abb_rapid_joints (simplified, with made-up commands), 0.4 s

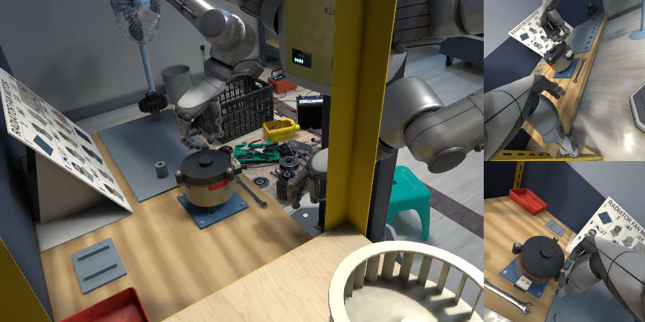R joints 115 38 -99 120 -108 77 -60, 491 -21 110, 0 -1 -100, 98 -20 0, 6, tips 17 35 122, 18 67 123, 7 47 80, -11 43 71. L joints 103 96 -126 127 -70 22 153, 429 265 67, 0 0 -100, -56 83 0, 104, tips 9 10 133, 26 -112 134, 7 -112 135, -11 -43 71. Torso joints 661. Base. Camera 901 583 553, -53 -63 -56, -72 69 -8
T_ROB_R: MoveAbsJ [114.7,38.3,-99.4,119.8,-107.6,77.3,-59.9], v10, fine, tool0;
T_ROB_R: g_MoveTo 6.2;
T_ROB_R: Set_thumb [17.1,34.6,122.0];
T_ROB_R: Set_index [18.3,67.5,123.5];
T_ROB_R: Set_middle [6.8,46.6,79.5];
T_ROB_R: Set_ring [-11.1,43.5,71.3];
T_ROB_L: MoveAbsJ [103.1,96.5,-126.2,127.4,-70.4,22.3,152.6], v10, fine, tool0;
T_ROB_L: g_MoveTo 103.7;
T_ROB_L: Set_thumb [8.8,10.1,132.8];
T_ROB_L: Set_index [26.1,-112.0,134.5];
T_ROB_L: Set_middle [6.8,-112.4,135.1];
T_ROB_L: Set_ring [-10.6,-43.3,71.2];
Set_torso [661.2];
Set_base [0.0,0.0,0.0];

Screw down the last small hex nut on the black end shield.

T_ROB_R: MoveAbsJ [113.6,43.3,-99.3,123.0,-112.9,68.5,-72.8], v50, fine, tool0;
T_ROB_R: g_MoveTo 6.5;
T_ROB_R: Set_thumb [16.9,34.5,122.0];
T_ROB_R: Set_index [18.2,67.1,123.3];
T_ROB_R: Set_middle [6.7,47.2,79.4];
T_ROB_R: Set_ring [-11.0,43.5,71.4];
T_ROB_L: g_MoveTo 103.1;
T_ROB_L: Set_thumb [8.4,10.3,133.4];
T_ROB_L: Set_index [26.1,-112.1,134.5];
T_ROB_L: Set_middle [7.2,-113.2,135.5];
T_ROB_L: Set_ring [-10.6,-43.3,71.3];
